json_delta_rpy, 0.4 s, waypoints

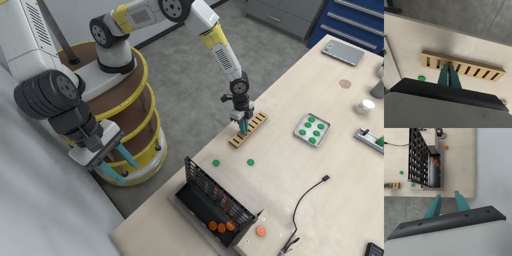R 644 -161 325, 36 9 -93, 23 -97 0, 40. L 722 354 40, 34 0 -94, 0 100 0, 5. Camera 913 -174 840, -39 38 -84, 71 71 -1

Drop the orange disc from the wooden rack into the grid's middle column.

{"right": {"position": {"x": 0.1, "y": 0.2, "z": -0.1}}, "left": {"position": {"x": 0.1, "y": 0.3, "z": 9.8}, "grip": 0.00}}
